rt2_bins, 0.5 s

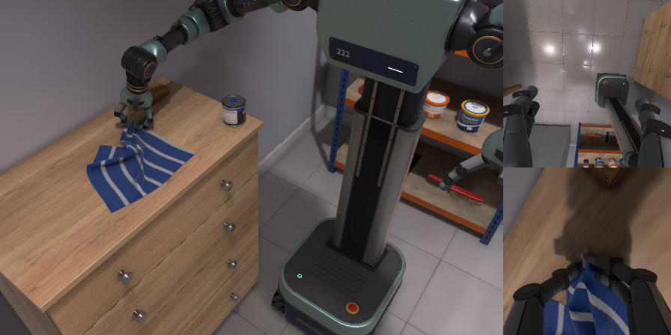R 418 -590 26, 5 -30 -95, -69 68 -25, 21, tips 0 -20 145, 12 18 146, -12 17 146. L 411 361 287, 0 0 -100, 0 -100 0, 126, tips 0 75 145, 12 -74 147, -12 -74 147. Camera 1059 356 854, -58 -45 -68, -60 80 -1

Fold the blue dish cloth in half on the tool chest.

0 128 128 129 128 128 128 163 128 127 128 128 129 128 128 130 129 128 128 128 128 128 128 0 128 128 128 128 128 128 128 128 128
